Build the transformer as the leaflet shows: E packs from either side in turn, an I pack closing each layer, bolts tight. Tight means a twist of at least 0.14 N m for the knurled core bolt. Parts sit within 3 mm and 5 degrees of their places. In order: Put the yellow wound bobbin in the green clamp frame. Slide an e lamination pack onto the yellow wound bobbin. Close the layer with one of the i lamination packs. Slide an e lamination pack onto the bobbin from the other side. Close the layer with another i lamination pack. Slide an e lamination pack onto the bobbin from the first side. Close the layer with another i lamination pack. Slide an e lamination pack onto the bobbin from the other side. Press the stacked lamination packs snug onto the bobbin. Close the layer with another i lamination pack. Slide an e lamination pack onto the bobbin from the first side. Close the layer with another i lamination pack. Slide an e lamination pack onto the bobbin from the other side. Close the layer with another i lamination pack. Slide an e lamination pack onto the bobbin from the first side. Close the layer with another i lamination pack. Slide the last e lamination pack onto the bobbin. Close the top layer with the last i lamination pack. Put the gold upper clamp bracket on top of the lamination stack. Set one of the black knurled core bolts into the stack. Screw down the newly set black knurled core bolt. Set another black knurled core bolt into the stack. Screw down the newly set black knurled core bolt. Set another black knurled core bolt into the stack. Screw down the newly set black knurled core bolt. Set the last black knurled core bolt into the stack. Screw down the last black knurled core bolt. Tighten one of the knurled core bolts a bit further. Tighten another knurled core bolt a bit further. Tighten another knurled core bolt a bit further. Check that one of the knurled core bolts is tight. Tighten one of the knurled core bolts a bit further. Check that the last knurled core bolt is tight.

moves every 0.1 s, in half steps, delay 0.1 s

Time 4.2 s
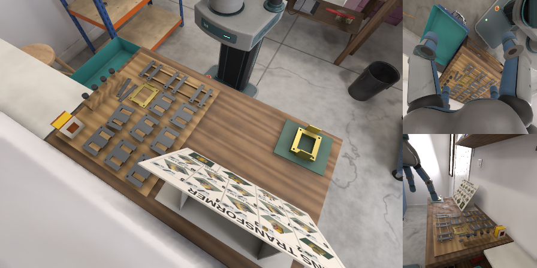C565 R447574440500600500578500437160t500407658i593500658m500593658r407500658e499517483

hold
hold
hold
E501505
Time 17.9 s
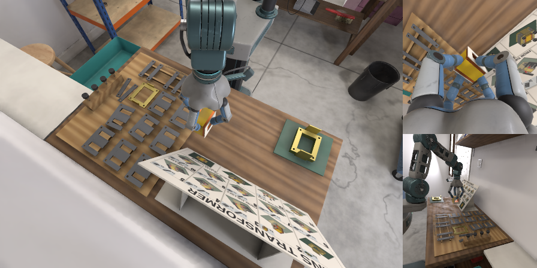C565 R507614318498600498450497414052t500467656i530500656m500538657r470500656e506520386

R623492490i486505494r514505494
R625494492500498500500i486505494r514505494
R623492493i486505494r514505494
R620490496i486505494r514505494
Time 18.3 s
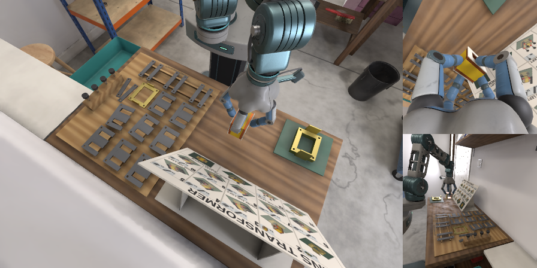C565 R534613316498600497451497413052t500467656i530500656m500538657r470500656e518520382

R620490496i486505494m500475490r514505494
R622490491i486505494r514505494
R623494490499498498500i486505494r514505494
R621498490i486505494r514505494
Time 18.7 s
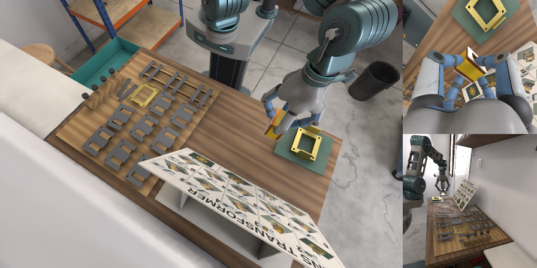C565 R561611315498600498451497413052t500467656i530500656m500538657r470500656e532523378

R612508492t500510496i486505494r514505494
R600520493i486505494r514505494
R572536493i486505494r513505494
R542546494i486505494r513505494
